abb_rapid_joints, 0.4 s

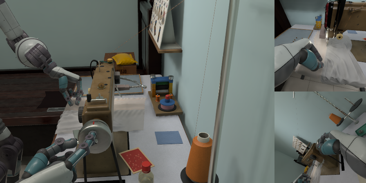R joints 20 23 35 67 105 -98 1, 548 -481 182, -9 100 5, 100 9 0, 0, tips 44 96 117, 41 136 149, 7 50 81. L joints 10 35 -49 126 -11 -72 101, 436 33 38, 17 -46 -87, -86 -49 9, 0, tips 22 -45 153, 25 -71 155, 9 -55 93. Torso joints 557. Base. Camera 750 -984 547, -3 91 -41, 100 3 -2
T_ROB_R: MoveAbsJ [19.6,23.5,35.1,67.1,104.8,-97.8,1.3], vmax, fine, tool0;
T_ROB_R: g_MoveTo 0.0;
T_ROB_R: Set_thumb [44.0,95.5,116.8];
T_ROB_R: Set_index [40.5,136.3,149.5];
T_ROB_R: Set_middle [7.1,50.2,80.7];
T_ROB_L: MoveAbsJ [9.9,34.5,-49.1,126.1,-10.7,-72.5,101.5], vmax, fine, tool0;
T_ROB_L: g_MoveTo 0.0;
T_ROB_L: Set_thumb [21.6,-45.1,153.1];
T_ROB_L: Set_index [24.5,-70.8,154.9];
T_ROB_L: Set_middle [8.6,-54.6,93.1];
Set_torso [557.4];
Set_base [0.0,0.0,0.0];

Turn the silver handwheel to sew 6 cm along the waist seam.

T_ROB_R: MoveAbsJ [19.0,22.8,35.1,68.4,104.7,-97.4,1.6], vmax, fine, tool0;
T_ROB_R: g_MoveTo 0.5;
T_ROB_R: Set_thumb [43.9,95.5,116.8];
T_ROB_R: Set_index [40.3,136.1,149.3];
T_ROB_R: Set_middle [7.1,50.2,80.6];
T_ROB_L: MoveAbsJ [9.4,34.2,-49.2,124.8,-11.4,-71.1,101.7], vmax, fine, tool0;
T_ROB_L: Set_thumb [21.8,-45.0,153.5];
T_ROB_L: Set_index [24.5,-71.0,154.9];
T_ROB_L: Set_middle [8.6,-54.6,93.2];
Set_base [0.2,-0.1,0.0];
